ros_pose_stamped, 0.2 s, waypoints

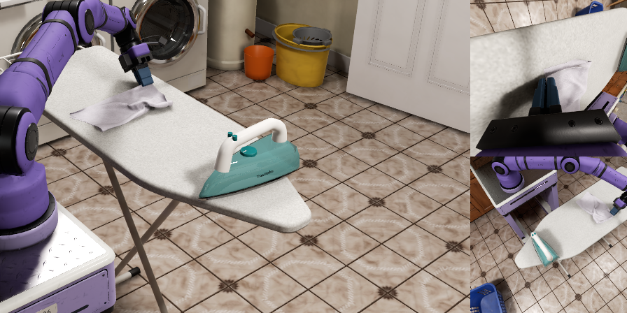R 887 365 908, 1 -62 -79, 1 -79 62, 2. Camera -276 -1259 1881, 59 62 -52, 74 -67 4
pose: {position: {x: 0.8874, y: 0.3646, z: 0.9078}, orientation: {x: 0.945, y: 0.009, z: 0.003, w: 0.326}}
gripper: {position: 0.0016}

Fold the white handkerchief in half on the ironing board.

pose: {position: {x: 0.8874, y: 0.3637, z: 0.9087}, orientation: {x: 0.945, y: 0.009, z: 0.003, w: 0.326}}
gripper: {position: 0.0000}
